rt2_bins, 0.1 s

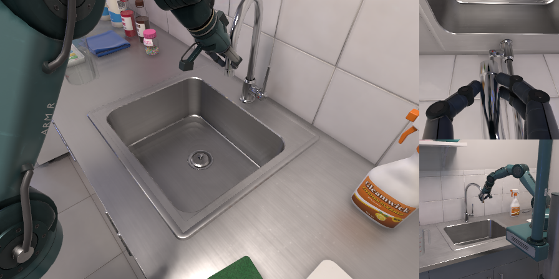R 652 79 1151, 59 4 -81, -7 100 0, 16, tips 0 -16 122, 10 14 123, -10 15 123. Camera 272 -313 1460, 44 53 -72, 78 -63 1

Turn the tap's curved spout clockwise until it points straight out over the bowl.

0 124 139 128 128 128 118 251 128 128 128 128 128 128 128 128 128
